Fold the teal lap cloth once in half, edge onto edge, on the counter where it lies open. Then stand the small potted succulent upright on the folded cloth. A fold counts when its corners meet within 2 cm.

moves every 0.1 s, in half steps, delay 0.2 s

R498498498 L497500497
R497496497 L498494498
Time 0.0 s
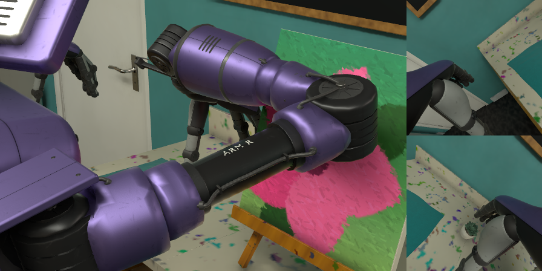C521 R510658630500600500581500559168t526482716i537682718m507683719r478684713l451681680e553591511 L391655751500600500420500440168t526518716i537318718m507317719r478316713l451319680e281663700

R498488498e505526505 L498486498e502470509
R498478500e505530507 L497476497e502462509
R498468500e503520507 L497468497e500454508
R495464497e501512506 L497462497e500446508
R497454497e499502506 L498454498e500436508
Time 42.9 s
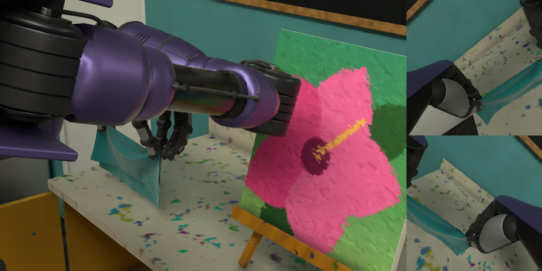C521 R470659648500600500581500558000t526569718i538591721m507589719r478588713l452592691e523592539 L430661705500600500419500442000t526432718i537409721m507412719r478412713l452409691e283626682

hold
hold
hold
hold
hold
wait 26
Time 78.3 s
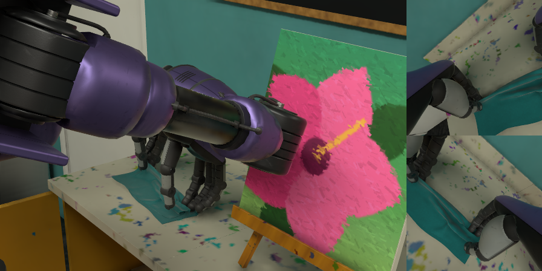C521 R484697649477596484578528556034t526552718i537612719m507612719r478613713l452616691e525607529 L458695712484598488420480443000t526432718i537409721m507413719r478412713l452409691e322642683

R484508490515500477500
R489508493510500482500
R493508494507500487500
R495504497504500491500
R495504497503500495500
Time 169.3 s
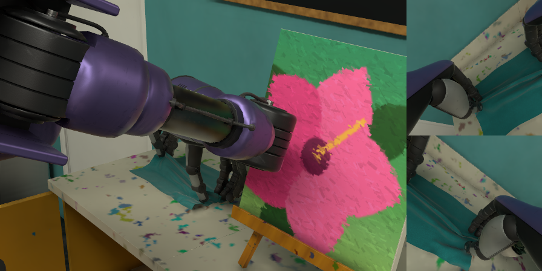C521 R505699666499600500585501552027t526555718i537607719m507608719r478607713l452611691e521607534 L471690725500600500415500448000t526433718i537410720m507413719r478412713l452408691e323644681

Ri500496500m500496500r500495500l500495500
Rt500504500i500496500m500496500r500495500l500495500
Rt500505500i500496500m500496500r500494500l500495500
Rt500506500i500496500m500496500r500494500l500495500
Ri500496500m500496500r500494500l500495500
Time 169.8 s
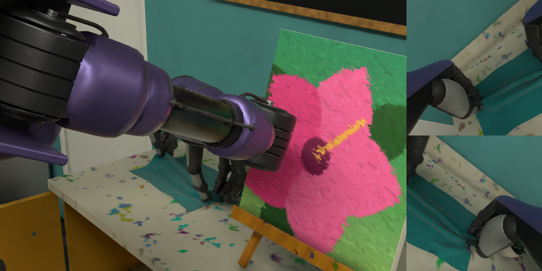C521 R505699666499600500585500552015t526560718i537601719m507601719r478598713l452602691e521607534 L471690725500600500415500448000t526433718i537410720m507413719r478412713l452408691e323644681

Rt500508499i500496500m500495500r500494500l500495500
Rt500508499i500495500m500495500r500494500l500495500
Rt500508499i500495500m500495500l500495500
Rt500507499i500495500m500495500l500496500
Rt500507499i500495500m500495500
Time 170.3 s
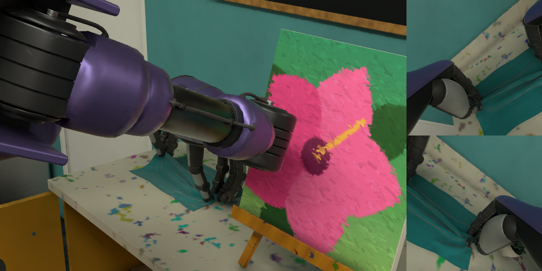C521 R505699666499600500585501552000t526568718i537594720m507593719r478589713l452593691e521607534 L471690725500600500415500448000t526433718i537410720m507413719r478412713l452408691e323644681

Rt500507499i500494500m500495500
Rt501505499i500497499m500499500
Rt501511497i499494498m500497499
Rt501516496i499492497m500496498
Rt502518495i499492497
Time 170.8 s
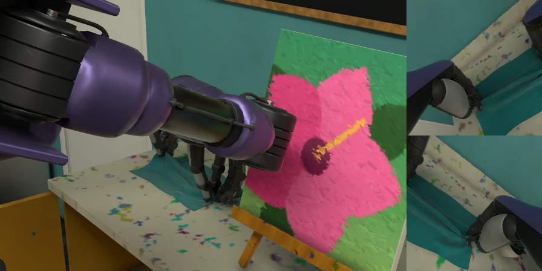C521 R506699666500600500585500552000t526567719i537590720m507590720r478589713l452592691e521607534 L471690725500600500415500448000t526433718i537410720m507413719r478412713l452408691e323644681

Rm500496498
Rt502518494
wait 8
R499500496
R499492496e496492509
R497482497 L498496500
R497474497
R497468497 L497492497
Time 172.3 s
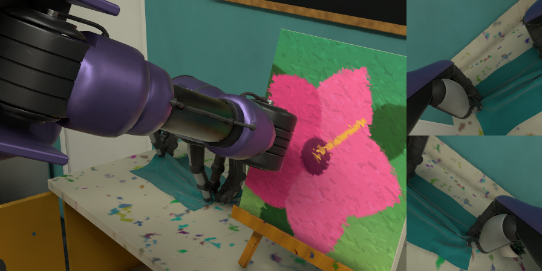C521 R506698666500600500585500552000t525566719i537589720m507588719r478589713l452592691e522605534 L471690725500600500415500448000t526433718i537410720m507413719r478412713l452408691e323644681

R498466498 L497490497
R500466500 L498486500
R500468500 L498486500
R498472500 L498486500
R497480497e498488510 L498488498
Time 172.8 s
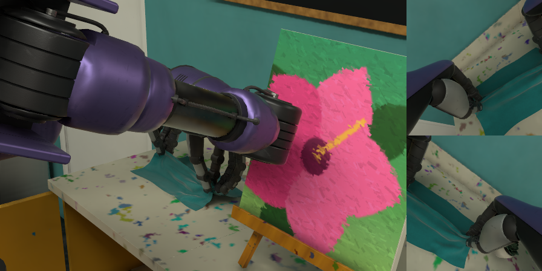C521 R506689666500600501585500552000t525566719i537589720m507588719r478589713l452592691e523602534 L471688725500600500415500448000t526433718i537410720m507413719r478412713l452408691e323643681

R497490497
L498496500
hold
hold
R498496498
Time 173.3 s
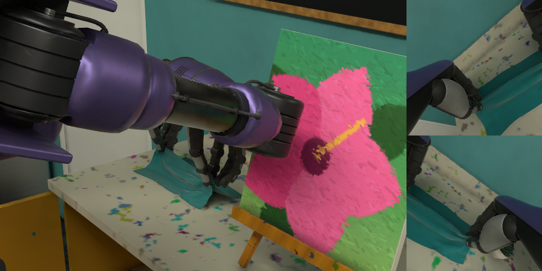C521 R506687666500600500585500552000t525566719i537589720m507588719r478589713l452592691e524600534 L471686725500600500415500448000t526433718i537410720m507413719r478412713l452408691e323643682

hold
hold
hold
hold
hold
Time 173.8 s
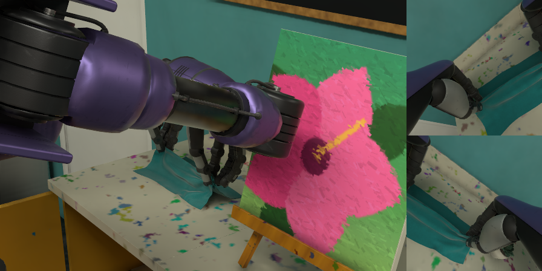C521 R506687666500600500585500552000t525566719i537589720m507588719r478589713l452592691e524600534 L471686725500600500415500448000t526433718i537410720m507413719r478412713l452408691e323643682

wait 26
R503508503
R511518507
R517526508
R516526510
R511520507
R505512503
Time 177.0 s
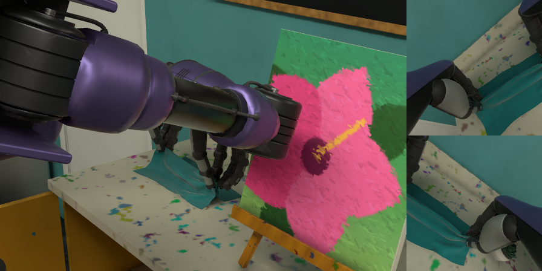C521 R509691667500600499585501552000t525566719i537589720m507588719r478588713l452592691e523602535 L471686725500600500415500448000t526433718i537410720m507413719r478412713l452408691e323643682

R500504500
R498502498
hold
hold
hold
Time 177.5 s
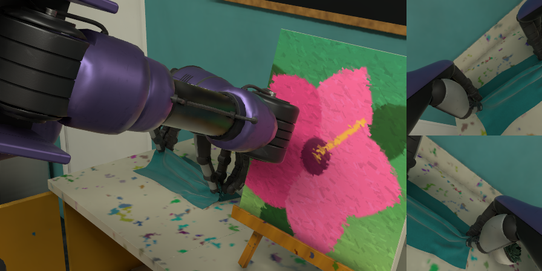C521 R510694668500600500585500552000t525566719i537589720m507588719r478588713l452592691e522603535 L471686725500600500415500448000t526433718i537410720m507413719r478412713l452408691e323643682

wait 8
Ri500497499
Rt502516495i499496498m500500499r500502500l500502500
Rt501503498i500508501m500509500r500511500l499510501
Rt501491498i500517501m500515499r500521501l500518500
Rt501488499i500520500m500515500r500516500l500514500
Rt501487500i500517498m500513501r500511500l501510499
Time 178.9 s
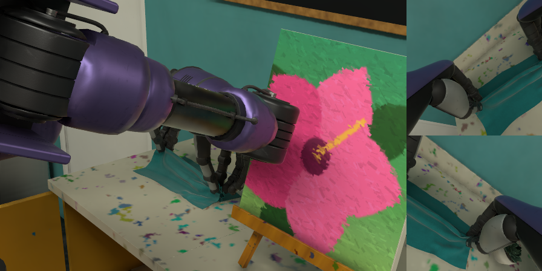C521 R510694669500600500585500552004t526566718i537595722m507597718r478600713l451602692e522603535 L471686725500600500415500448000t526433718i537410720m507413719r478412713l452408691e323643682

Rt500494500i500508498r500504499l500507500
Ri500502499l500505500
hold
R496488499500500502500
R495474497497498503500
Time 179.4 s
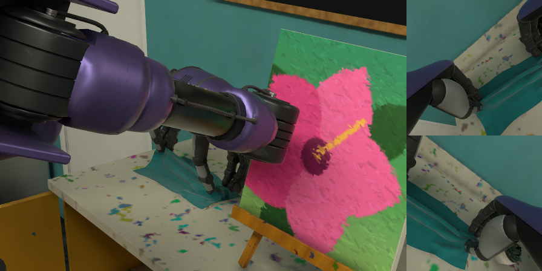C521 R510694668500600500585500552030t526554717i537610719m507610720r478611713l452614691e522603534 L471686725500600500415500448000t526433718i537410720m507413719r478412713l452408691e323643682

R487464493494496507500e502478511
R474460488492494508500
R461466481491494512500
R446476476491494514500
R441498472489492514500
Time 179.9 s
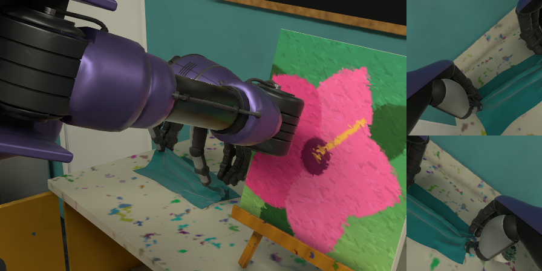C521 R505686666493600496583508555030t526554717i537610719m507610720r478611713l452614691e525599534 L471686725500600500415500448000t526433718i537410720m507413719r478412713l452408691e323643682

R443520473489492514500e486512509
R455538480491494512500
R473546486
R486544491
R493536494
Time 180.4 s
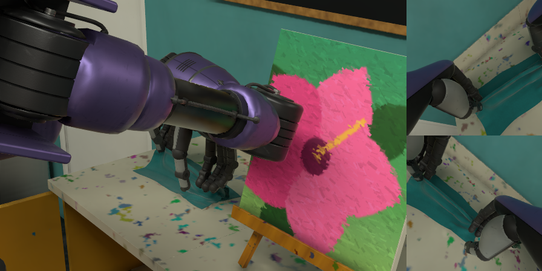C521 R492692660484598488579520558030t526554717i537610719m507610720r478611713l452614691e523603534 L471686725500600500415500448000t526433718i537410720m507413719r478412713l452408691e323643682

R497526497
R497518497
R493508496500502498500
R485502493500504500500
R472502488500508500500i500501501
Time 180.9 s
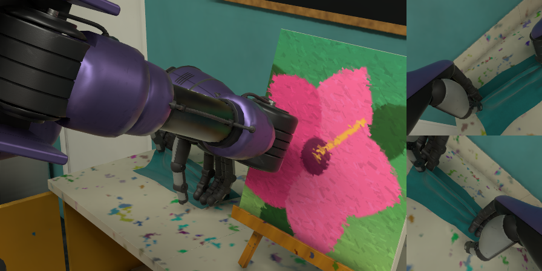C521 R491698660483598488579521558029t526554717i536609719m507610719r478611713l452614691e521607534 L471686725500600500415500448000t526433718i537410720m507413719r478412713l452408691e323643682

R464502486500510500500e482506514
R456504486498512500500
R450504487498514500500i501501501
R446504486498514502500
R445504488496514501500
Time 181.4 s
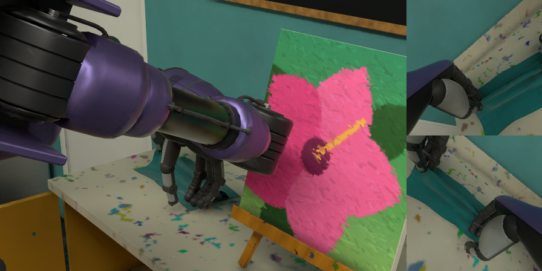C521 R482698657482598491585520550030t526554717i537609719m507610719r478611713l452614691e518609535 L471686725500600500415500448000t526433718i537410720m507413719r478412713l452408691e324643682

R449504490496512501500i500502500
R452504493496510501500e466504525
R462504494496508501500
R470504495496506501500
R482504496498504502500
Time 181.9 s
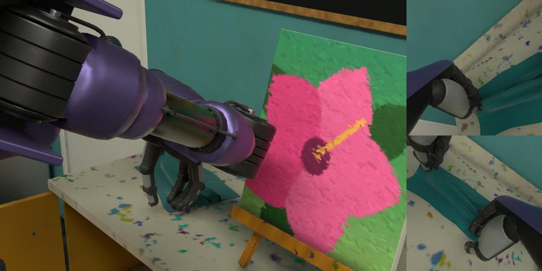C521 R470698656481598493590520539030t526554717i537610719m507610719r478611713l452614691e510612539 L470686725500600500415500448000t526433718i537410720m507413719r478412713l452408691e324643682

Ri500502501
hold
hold
hold
Ri500503500
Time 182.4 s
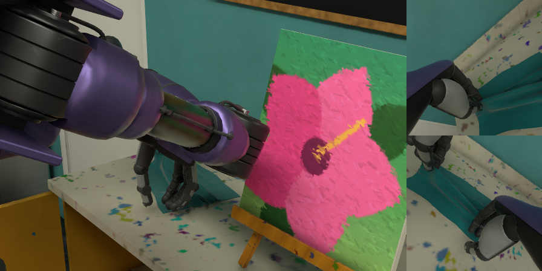C521 R469698656481598493590520537030t526554717i537609720m507610719r478611713l452614691e509612540 L470686725500600500415500448000t526433718i537410720m507413719r478412713l452408691e323643682

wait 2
R498488498t500498500i500505501m500503500r500502500l500502500
R502470498498500500500t500492500i500512501m500508500r500508500l500508500
R512454501501500496500i500509500
R522448503502498492500i500503500
R540452505502498490500i500498500e521466505
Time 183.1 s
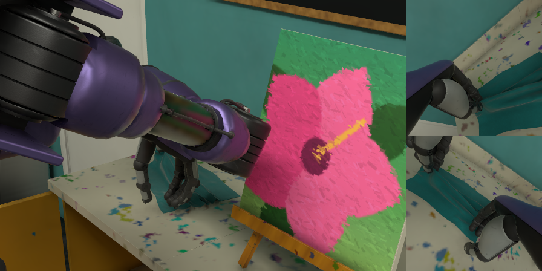C521 R470693656482598493591519538045t526547717i537620720m507617719r478617713l452621691e510610540 L471686725500600500415500448000t526433718i537410720m507413719r478412713l452408691e323643682

R553462510505498489500e526466502
R563476512505498487500e524474495
R567488511503498486500e520480494
R561496510505498489500
R551502510504498491500
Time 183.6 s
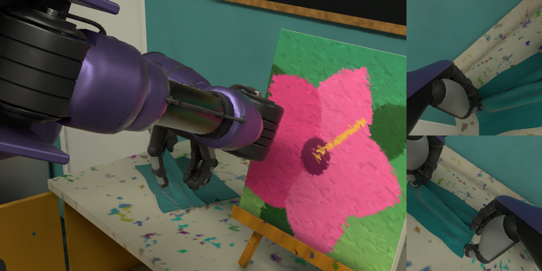C521 R487684659495600497591506540046t526546717i537618720m507618720r478619713l452622691e517603540 L471686725500600500415500448000t526433718i537410720m507413719r478412713l452408691e323643682

R538502506504498491500
R528502504506500493500
R512502501
hold
R497498497500500498500
